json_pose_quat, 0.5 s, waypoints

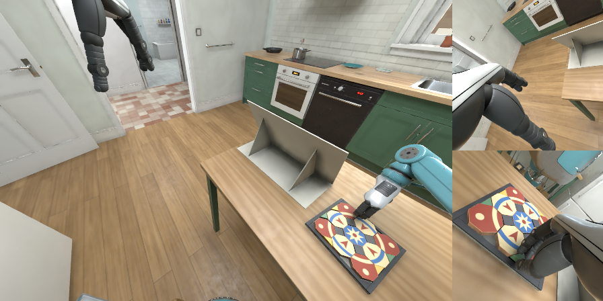R 483 -398 36, 0 0 -100, -63 77 0, 6, tips 15 35 124, 24 57 125, 7 55 125. L 401 236 468, 0 0 -100, -100 0 0, 96, tips 15 12 123, 21 -106 124, 4 -106 125. Base. Camera 154 16 540, 73 14 -67, 19 -98 0
{"right": {"position": [0.483, -0.398, 0.036], "rotation": [0.001, 0.336, -0.942, 0.000], "gripper": 0.006, "thumb": [0.015, 0.035, 0.124], "index": [0.024, 0.057, 0.125], "middle": [0.007, 0.055, 0.125]}, "left": {"position": [0.401, 0.236, 0.468], "rotation": [0.001, -0.707, 0.707, 0.000], "gripper": 0.096, "thumb": [0.015, 0.012, 0.123], "index": [0.021, -0.106, 0.124], "middle": [0.004, -0.106, 0.125]}, "base": [0.000, 0.000, 0.000]}

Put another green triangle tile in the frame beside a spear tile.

{"right": {"position": [0.482, -0.397, 0.036], "gripper": 0.003, "thumb": [0.015, 0.036, 0.124], "index": [0.023, 0.056, 0.125], "middle": [0.007, 0.054, 0.125]}}
